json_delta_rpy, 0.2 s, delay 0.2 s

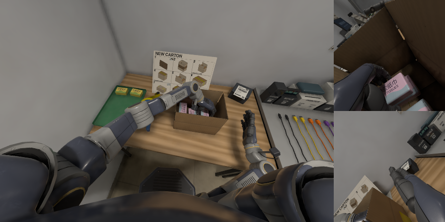R 409 -327 933, 73 68 0, 68 -73 0, 29, tips 55 104 75, 26 143 96, 5 153 102, -18 145 97, -40 123 85. L 501 -217 821, -4 -7 -100, 9 99 -7, 63, tips 15 -7 125, 21 -85 126, 4 -86 126, -12 -86 121, -27 -86 109. Base. Head 3 56. Camera 104 3 1435, 56 3 -83, 6 -100 0

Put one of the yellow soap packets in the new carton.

{"right": {"grip": 0.30}, "left": {"position": {"x": 0.9, "y": 0.0, "z": 17.3}, "grip": 0.65}}
